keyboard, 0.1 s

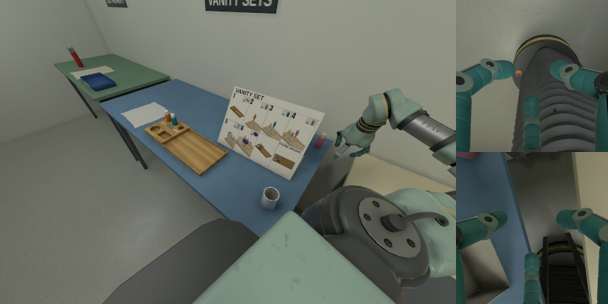R 470 437 445, 11 97 21, 9 20 -97, 57, tips 0 -37 146, 31 19 146, -32 18 146. L -448 362 6, 0 100 0, -7 0 100, 43, tips 0 30 147, 25 -15 147, -26 -15 147. Base. Camera 560, 0 70 71, 100 0 0

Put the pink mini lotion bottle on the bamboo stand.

R> d3 w21 i1 e2 j1
